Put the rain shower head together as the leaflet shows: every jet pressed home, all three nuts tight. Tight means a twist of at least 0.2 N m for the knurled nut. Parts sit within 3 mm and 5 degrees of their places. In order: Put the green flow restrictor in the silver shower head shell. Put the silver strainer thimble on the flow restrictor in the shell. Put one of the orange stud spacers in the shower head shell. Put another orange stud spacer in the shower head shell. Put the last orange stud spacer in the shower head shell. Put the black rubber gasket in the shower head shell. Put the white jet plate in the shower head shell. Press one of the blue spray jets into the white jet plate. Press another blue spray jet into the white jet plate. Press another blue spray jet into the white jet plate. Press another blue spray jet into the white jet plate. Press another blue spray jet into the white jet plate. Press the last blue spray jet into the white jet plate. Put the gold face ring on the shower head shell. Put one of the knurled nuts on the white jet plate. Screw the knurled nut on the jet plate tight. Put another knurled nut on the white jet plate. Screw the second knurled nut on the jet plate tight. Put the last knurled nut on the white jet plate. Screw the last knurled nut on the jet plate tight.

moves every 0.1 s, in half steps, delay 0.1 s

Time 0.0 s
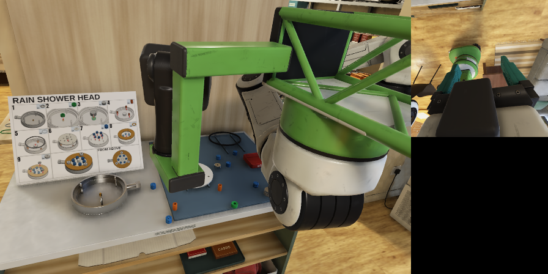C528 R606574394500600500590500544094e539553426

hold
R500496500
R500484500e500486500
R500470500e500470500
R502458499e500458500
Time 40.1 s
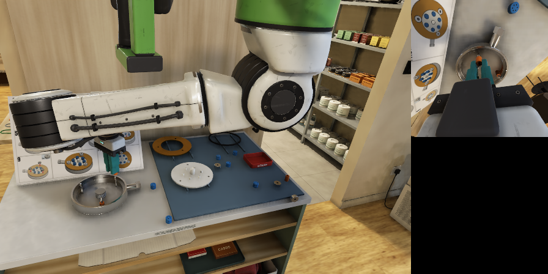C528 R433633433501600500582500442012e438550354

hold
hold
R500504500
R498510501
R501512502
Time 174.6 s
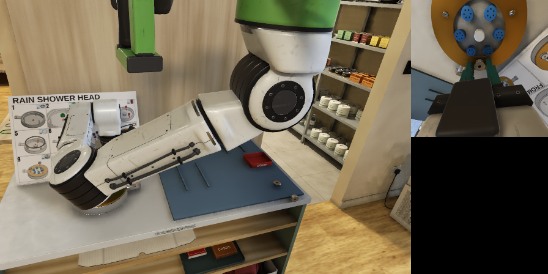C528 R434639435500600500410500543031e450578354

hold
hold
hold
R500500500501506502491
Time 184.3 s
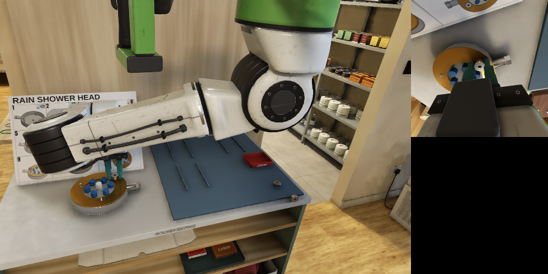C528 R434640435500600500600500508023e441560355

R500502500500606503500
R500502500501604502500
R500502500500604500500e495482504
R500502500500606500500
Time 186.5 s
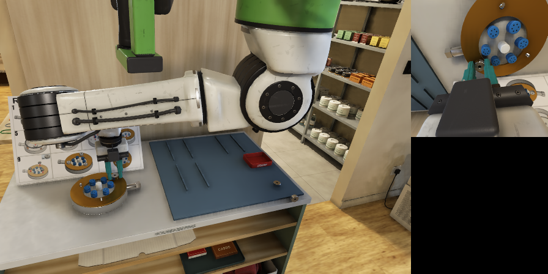C528 R433640435500600500409500460031e438550359

hold
R500496500500496500500
R500490500500484500500
R500484500500466500500
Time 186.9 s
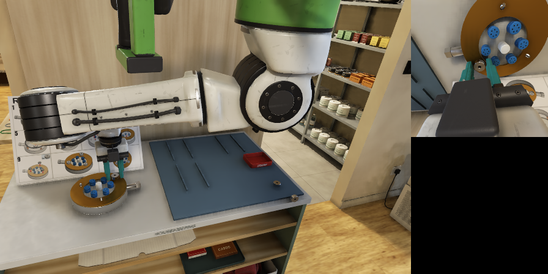C528 R433639435500600500411500455031e438549358

R502488499500434500500
R502496499500408500500e502506496
R500500500500396500500
R500500500500392500500
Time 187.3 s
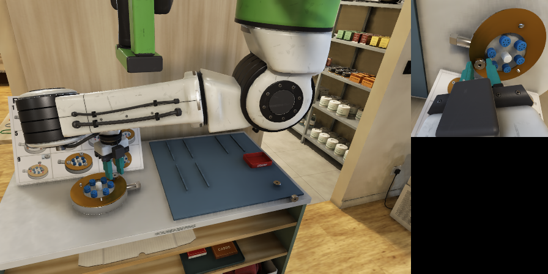C528 R434638435500600500452500413031e439551357

R500500500500392500500e502510499
R500498500500392500500
R500498500500392500500e502506499
R502500499500392500500
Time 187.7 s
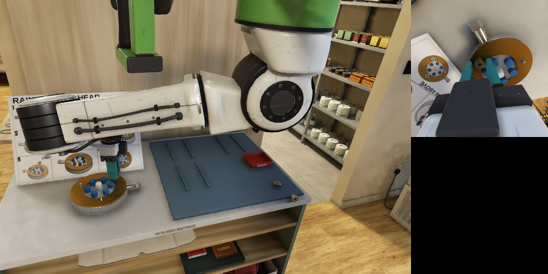C528 R433638435500600500519500402031e439552357

R500500500500394500500
R500500500500394500500e503514497
R500500500500392500500
R500498500500392500500e503512497
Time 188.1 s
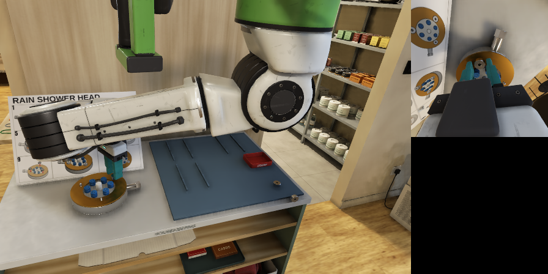C528 R433638435500600500588501453031e440556356

R502498499499392498500
R502500499499392498500
R500500500500392500500e506518498
R500500500500394500500
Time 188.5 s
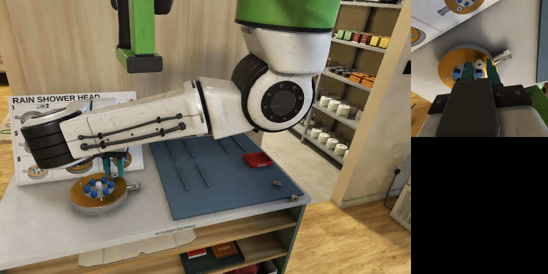C528 R434638435500600500598500520031e441559355

R500500500500394500500e505514496
R500500500500392500500
R500498500500392500500
R500500500500392500500e507518496
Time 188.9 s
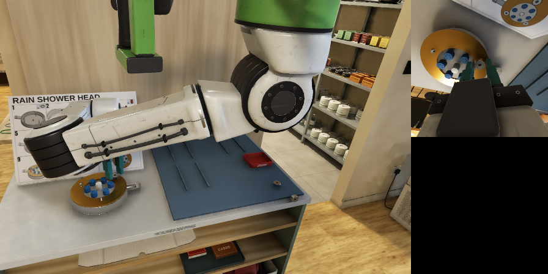C528 R433638435500600500546500589031e442564354

R500500500500394500500
R500500500500394500500
R503500500500392500500e510524496
R502500499500392500500
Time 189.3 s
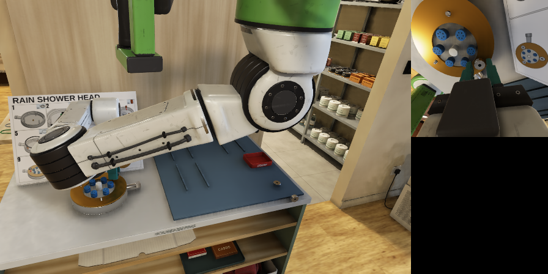C528 R434638435500600500469500595031e444568354

R500498500500392500500
R500500500500398500500e511524498
R500506500500422500500
R500510500500450500500
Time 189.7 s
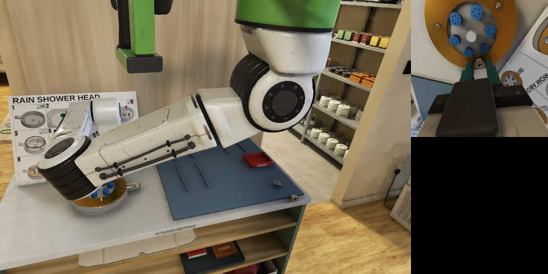C528 R433638435500600500415500552031e447573353

R502510499500474500500
hold
hold
hold
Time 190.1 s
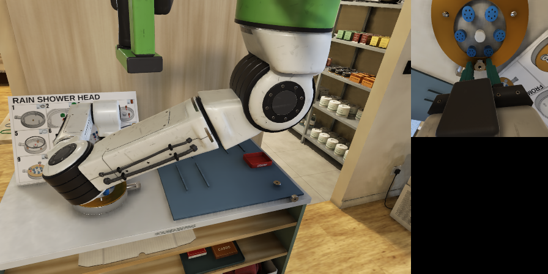C528 R434640435500600500409500542031e448575353

R500498500500502500484
hold
hold
hold
R500500500
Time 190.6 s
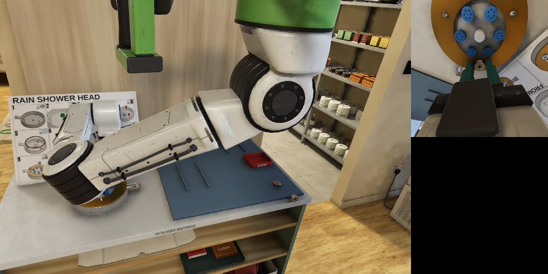C528 R433639435500600500410500543026e448575353

hold
hold
hold
R500500500500522500491
R500500500500564500500e490480501
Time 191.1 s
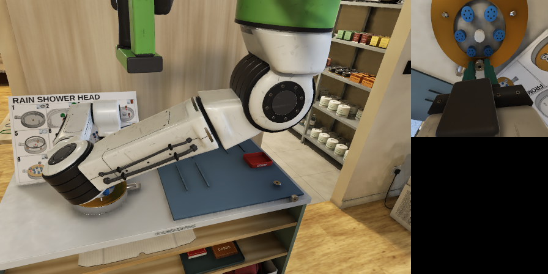C528 R433639435500600500410500543023e448575353

R500502500500594500500
R500502500500604500500e486470502
R500502500500604500500
R500502500501604502500
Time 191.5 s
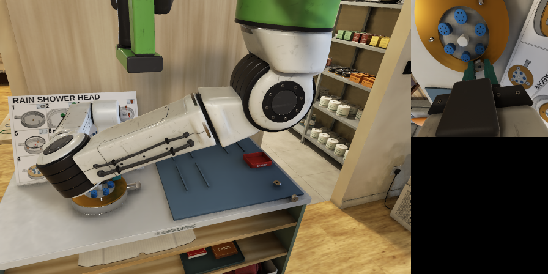C528 R433639435500600500449500586023e445570354

R500502500501606502500e491480502
R502502499500606500500
R502502499498606501500e490476504
R502502499498606501500
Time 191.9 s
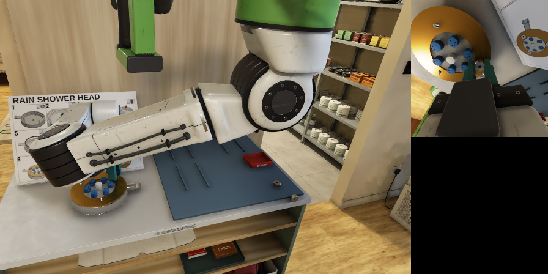C528 R433640435500600500533500594023e443564354

R502502499500606500500e491476505
R502502499500604500500
R500502497500604500500
R500502497500606500500e494482502
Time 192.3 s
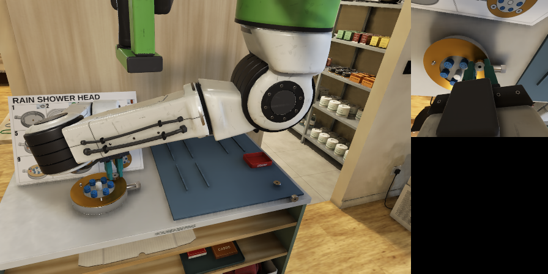C528 R433640435500600500589500545023e441560355

R500502497498606501500
R500502497498604501500
R500502497501604502500e495484504
R499502498501606502500
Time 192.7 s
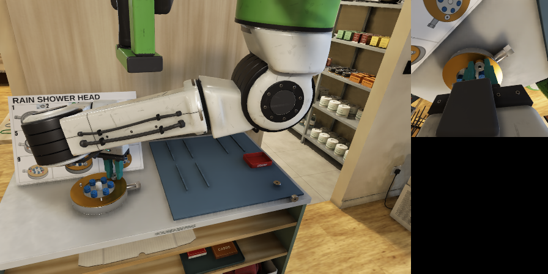C528 R434640435500600500595500470023e440557356

R499502498498606501500
R499502498500606503500e495486507
R499502498500606503500
R499502498500606503500
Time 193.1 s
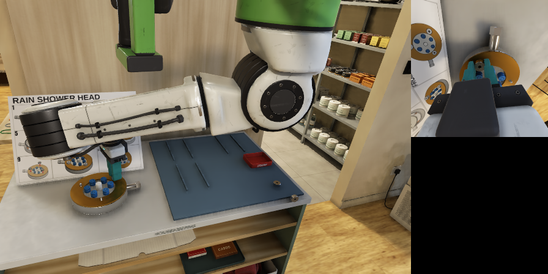C528 R434640435501600500546500411023e439554357

R499502498501604502500e497488505
R499502498501604502500
R497502500501606502500
R497502500501606502500e498492504
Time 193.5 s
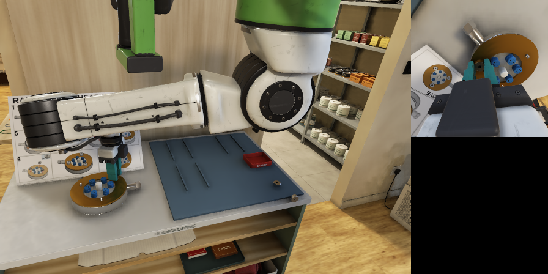C528 R434640435500600500472500404023e439551358

R497502500501606502500
R497502500501606502500
R498502501501582502500e498492504
R498502501500540500500
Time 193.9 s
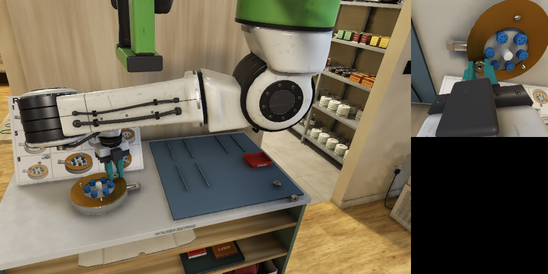C528 R434640435500600500413500450023e438549358

hold
hold
R498502501501500502514
R498502501501500502508
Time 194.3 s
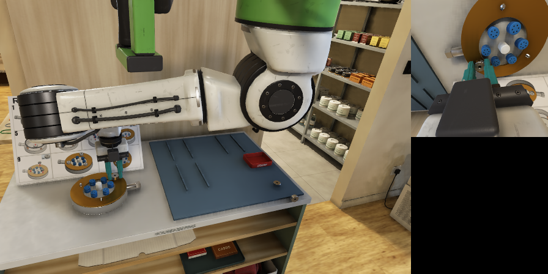C528 R434640435500600500409500459023e438549359

hold
hold
hold
hold
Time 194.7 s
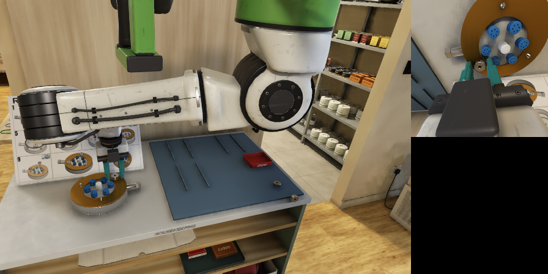C528 R433640435500600500409500459031e438549359

R500498500500498500500
R502490499500484500500
R502484499500464500500
R500488500500432500500
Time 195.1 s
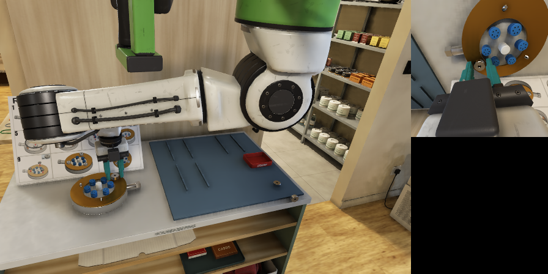C528 R434638435500600500415500448031e438549358

R500496500500404500500e500504500
R500498500500392500500
R500498500500388500500
R500500500500388500500e503510497
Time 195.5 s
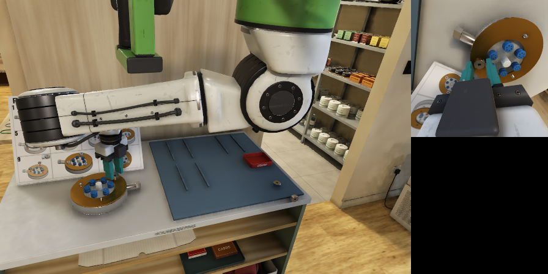C528 R434638435500600500473500404031e439551357

R500500500500388500500
R500500500500388500500e502508499
R502500499500388500500
R500498500500388500500e502508496
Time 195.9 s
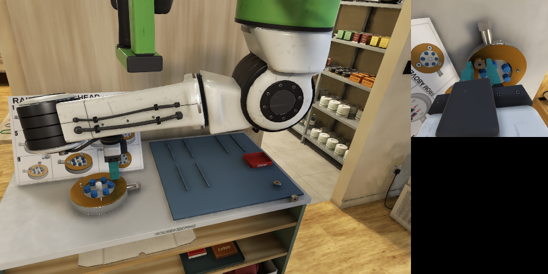C528 R433638435500600500543500410031e439552357

R500498500500388500500
R500500500500388500500
R503500500502386499500e505516496
R500500500500386500500
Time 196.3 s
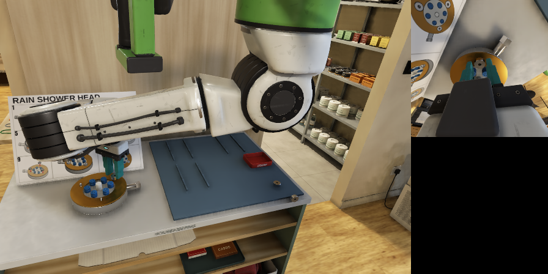C528 R434638435500600500598500481031e440556356

R500500500500388500500
R500500500500388500500e505516496
R500498500500388500500
R502500499500388500500e506518498
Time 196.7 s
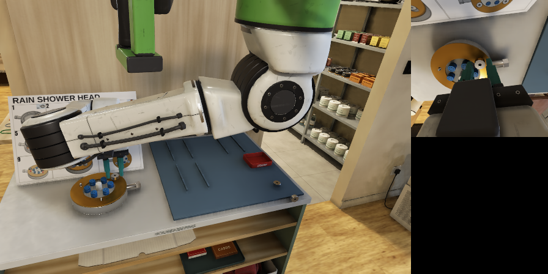C528 R433638435500600500580500559031e441559355

R502500499500388500500
R500498500502388499500e507520496
R500500500502388499500
R500500500500388500500e507520499
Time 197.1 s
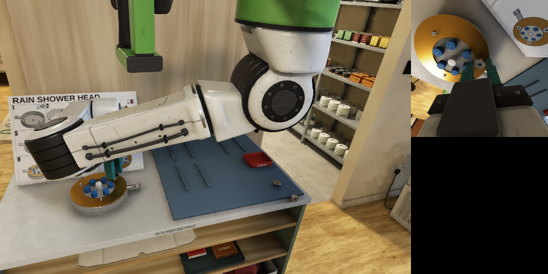C528 R433638435500600500511500599031e443564354

R501500502500388500500
R500498500500388500500e509522498
R500500500500392500500
R500506500500418500500
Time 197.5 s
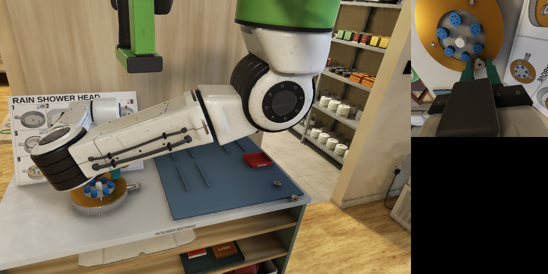C528 R433638435500600500435500576031e445569353

R502514499500448500500
R500510500500474500500e503506500
R500504500
hold
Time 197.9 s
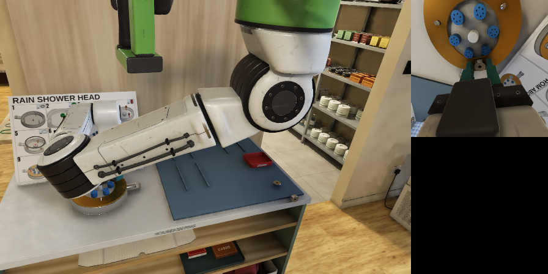C528 R433640435500600500418500558031e446571354

hold
R500498500500500500484
hold
hold
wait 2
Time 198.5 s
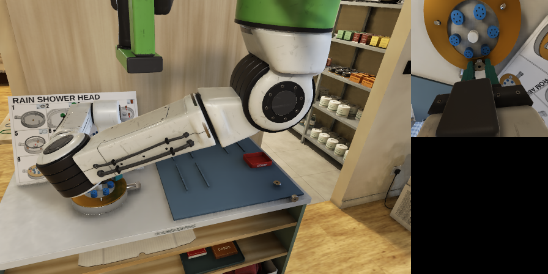C528 R434640435500600500418500558025e446571354

R500500500
R500500500500524500500
R500502500500566500500
R500502500500594500500e490478501
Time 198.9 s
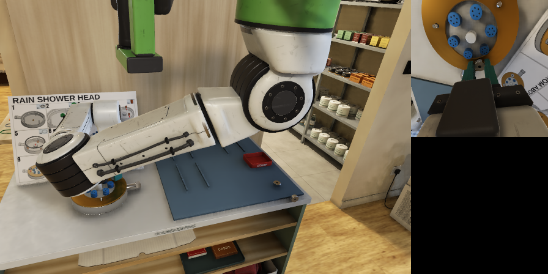C528 R434640435500600500433500574025e445570354

R500504500500604500500
R500504500501606502500e490476504
R500506500501606502500
R500506500500606500500
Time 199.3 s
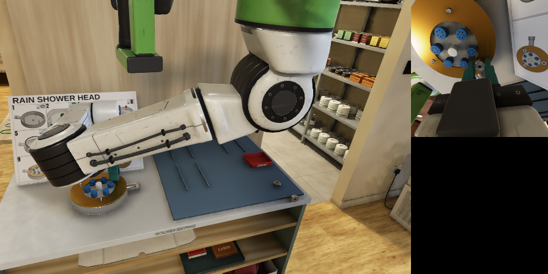C528 R434640435500600500494500600025e443566354

R500506500500604500500e493480504
R500506500500604500500
R500506500501606502500
R500506500501606502500e494484502
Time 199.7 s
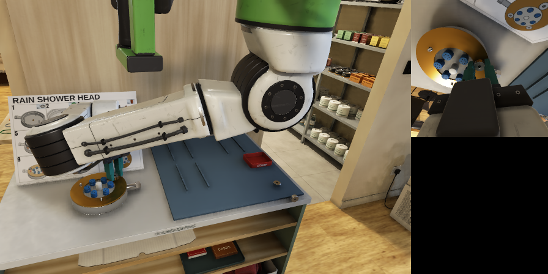C528 R434640435500600500572500569024e442561355

R500506500498606501500
R500506500498606501500e494482508
R499506498501606502500
R499506498501606502500e495484504
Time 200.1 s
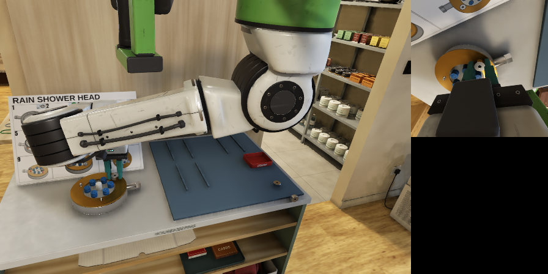C528 R434640435500600500600500508024e441558356

R499506498498606501500
R499506498498606501500
R499506498500604503500e497488505
R499506498501604502500
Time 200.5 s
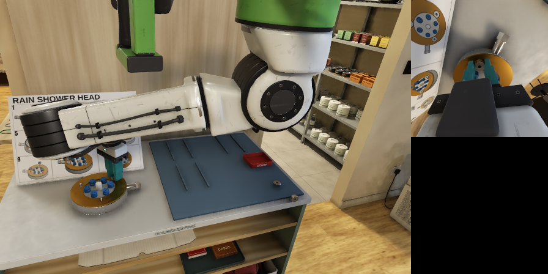C528 R434640435501600500577500436024e440555357

R499506498501606502500
R499506498501584502500e497490505
R499506498500544503500
R500506500498514501500
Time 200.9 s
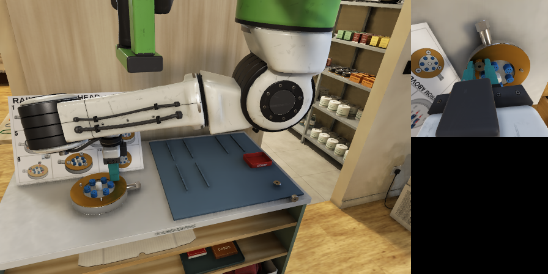C528 R433640435500600501523501403025e439552358

hold
hold
R500504500500530500500
R500504500500556500500
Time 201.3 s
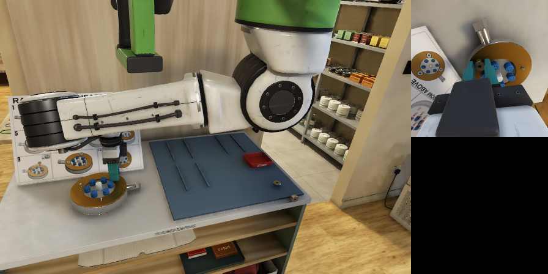C528 R433640435500600500519500402025e439552358

R502504499500544500500
hold
hold
hold
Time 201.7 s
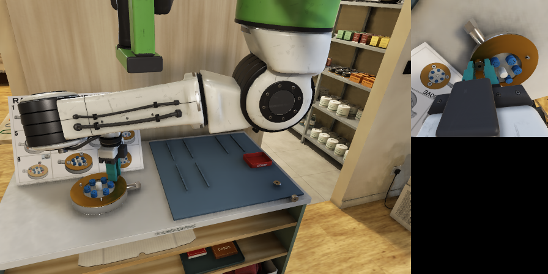C528 R433640435500600500494500400024e439552358

R502504499500530500500
R502504499500556500500
R502504499500542500500
hold
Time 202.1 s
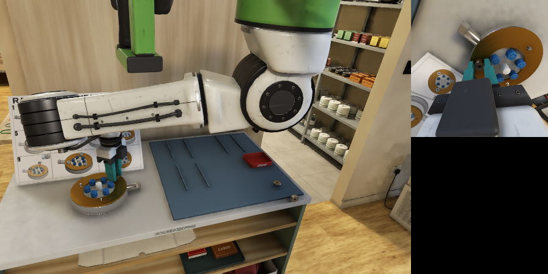C528 R433640435500600501472500404024e439551358

hold
hold
R502502499500504500515
R502502499500504500504
hold
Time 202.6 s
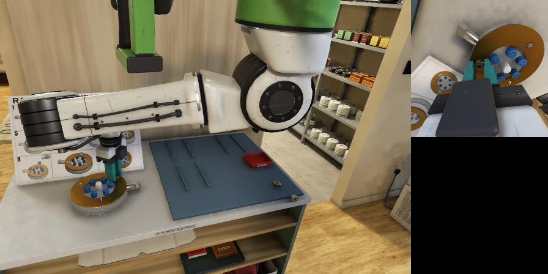C528 R433640435500600501469501405023e439551358

hold
hold
hold
R503484500e497486503
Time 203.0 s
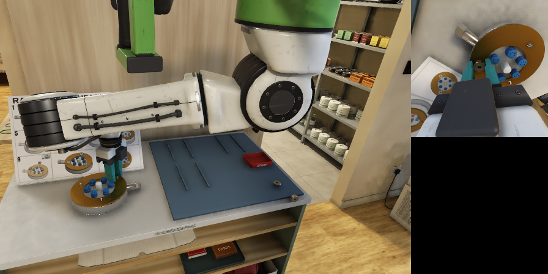C528 R433641435500600501468501405027e439552358

R506456500e493466498
R528446502500496500500
R569460506500488500500
R599478510500474500500
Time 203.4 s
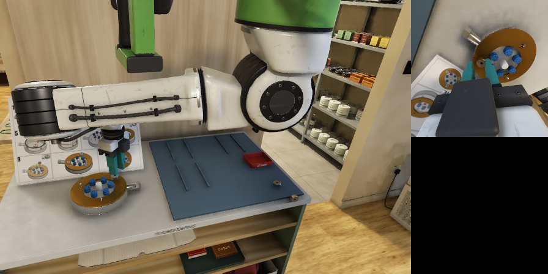C528 R440632436500600501471501404027e438546357

R610490510499458498500
R611498509499446498500e502506533
R613500511499442498500e504512541
R613498511500438500500
